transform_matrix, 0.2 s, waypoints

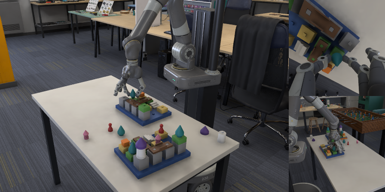R 439 116 82, 0 0 -100, 76 -65 0, 30, tips 0 -28 176, 30 96 176, 0 26 178, -30 95 176. Base. Camera 854 1399 684, -32 -85 -42, -94 35 0
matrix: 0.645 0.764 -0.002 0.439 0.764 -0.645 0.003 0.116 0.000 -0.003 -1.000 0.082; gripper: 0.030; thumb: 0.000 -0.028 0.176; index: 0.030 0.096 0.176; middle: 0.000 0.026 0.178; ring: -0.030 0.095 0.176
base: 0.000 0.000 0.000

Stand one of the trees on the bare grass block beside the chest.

matrix: 0.645 0.764 -0.002 0.439 0.764 -0.645 0.003 0.116 0.000 -0.004 -1.000 0.080; gripper: 0.015; thumb: 0.000 -0.017 0.173; index: 0.030 0.095 0.176; middle: 0.000 0.009 0.172; ring: -0.030 0.094 0.176
